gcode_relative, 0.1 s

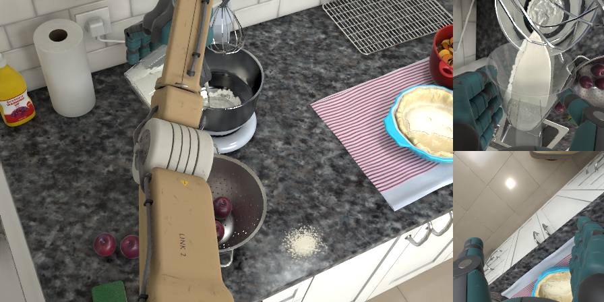R 662 -241 198, 0 0 -100, 0 100 0, 156, tips 0 -96 181, 43 93 184, 14 93 184, -14 93 184, -43 93 184. L 677 524 301, 1 23 -97, -44 -87 -21, 101, tips 0 64 180, 43 -63 184, 14 -63 184, -14 -63 184, -43 -63 184. Camera -59 210 1136, 56 13 -81, 32 -95 7

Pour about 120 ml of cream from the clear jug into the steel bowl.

T2 G91 G1 X0.0 Y0.0 Z0.0 A0.0 B0.0 C0.0 S86.8
